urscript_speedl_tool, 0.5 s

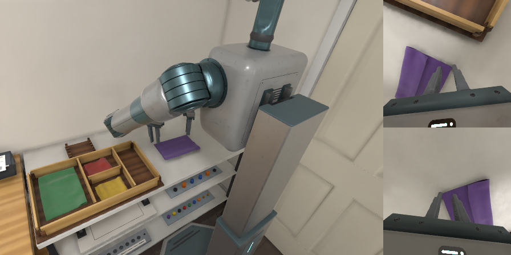R 75 823 1163, 2 99 -14, 12 -14 -98, 31. L -128 823 1030, 13 99 -6, -91 14 39, 33. Base. Camera 855, 7 56 83, 99 -12 0

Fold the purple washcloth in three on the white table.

speedl(in_tool([-0.006, -0.012, 0.031, 0.06, 0.01, 0.00]), a=5) # right
rq_move(188) # right
speedl(in_tool([-0.006, 0.010, 0.030, -0.06, 0.01, 0.00]), a=5) # left
rq_move(189) # left
set_base([0.000, 0.000, 0.000])
